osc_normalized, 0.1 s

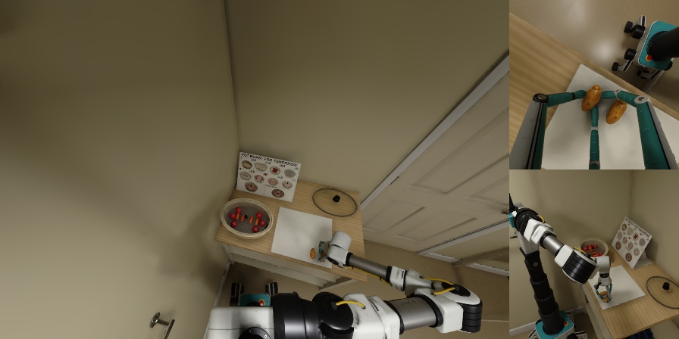R 300 -404 29, 0 0 -100, 25 97 0, 31, tips 0 -24 199, 17 11 199, -17 11 199. Base. Camera 47 -12 1195, 61 1 -79, 0 -100 -1

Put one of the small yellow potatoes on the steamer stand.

[0.000, 0.000, 0.000, 0.000, 0.000, 0.000, 0.82, 0.000, 0.000, 0.000, 0.000, 0.000, 0.000, 0.000, 0.000, 0.000, 0.000, 0.000, 0.000]
